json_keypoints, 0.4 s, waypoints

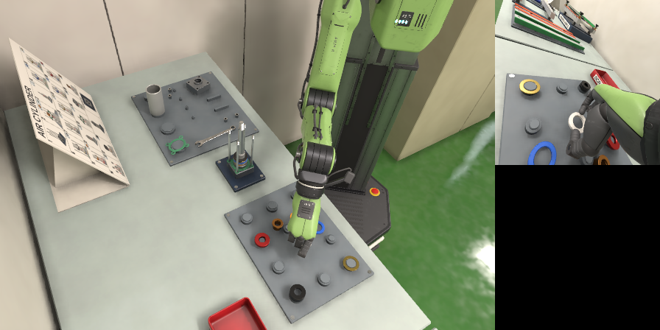R 610 -190 20, 0 0 -100, 99 -10 0, 20, tips 17 22 107, 17 70 108, 7 44 65, -10 41 58. Base. Camera 1102 -274 881, -63 -8 -77, -16 99 3
{"arm": {"points": [609.8, -189.8, 140.1, 590.4, -188.1, 20.0, 629.8, -192.1, 20.1], "thumb": [16.9, 22.3, 106.5], "index": [16.8, 70.2, 108.0], "middle": [6.6, 43.7, 64.5], "ring": [-10.0, 41.3, 57.5]}, "base": [0.0, 0.0, 0.000]}

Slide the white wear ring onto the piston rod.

{"arm": {"points": [609.8, -189.9, 143.0, 597.8, -189.0, 22.9, 622.6, -191.5, 23.0], "thumb": [16.8, 25.0, 105.3], "index": [17.3, 65.2, 106.6], "middle": [6.6, 43.7, 64.3], "ring": [-9.9, 40.9, 58.1]}}
